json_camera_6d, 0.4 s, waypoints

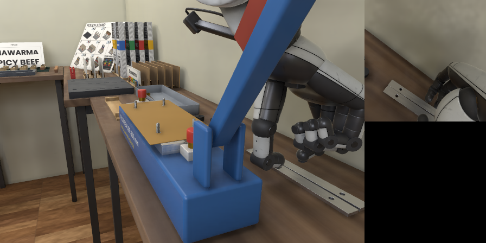R 162 66 408, 0 95 31, 91 -13 38, 15, tips 24 41 154, 25 93 157, 9 62 105, -14 57 93, -30 55 85. Base. Camera 205, 0 -95 -31
{"arm": {"position": [0.162, 0.066, 0.408], "rotation": [-0.405, -0.281, 0.870, 0.914, -0.129, 0.384], "gripper": 0.015, "thumb": [0.024, 0.041, 0.154], "index": [0.025, 0.093, 0.157], "middle": [0.009, 0.062, 0.105], "ring": [-0.014, 0.057, 0.093], "little": [-0.030, 0.055, 0.085]}, "base": [0.000, 0.000, 0.000]}

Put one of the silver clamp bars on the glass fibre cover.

{"arm": {"position": [0.155, 0.073, 0.407], "rotation": [-0.400, -0.276, 0.874, 0.917, -0.124, 0.380], "gripper": 0.016, "thumb": [0.024, 0.040, 0.154], "index": [0.025, 0.093, 0.157], "middle": [0.009, 0.062, 0.105], "ring": [-0.014, 0.057, 0.094], "little": [-0.029, 0.056, 0.084]}, "base": [0.000, 0.000, 0.000]}
